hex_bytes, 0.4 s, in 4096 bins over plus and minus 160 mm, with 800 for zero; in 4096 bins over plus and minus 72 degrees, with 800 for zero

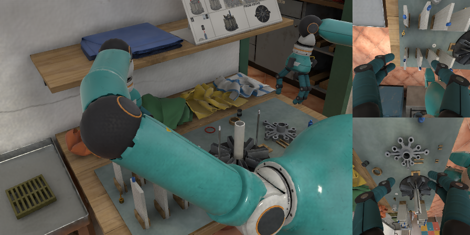R 355 564 1012, -22 97 -13, 51 0 -86, 69, tips 0 -44 146, 12 42 147, -12 43 146. L -153 497 700, 0 100 -1, 86 0 51, 77, tips 0 52 146, 12 -43 147, -12 -43 147. Base. Camera 753, -3 53 85, 100 6 0

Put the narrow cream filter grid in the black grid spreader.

80080080080080080072A800800800800800800800800800B4374794A8008008009E580077680180088B80080088B800800800800
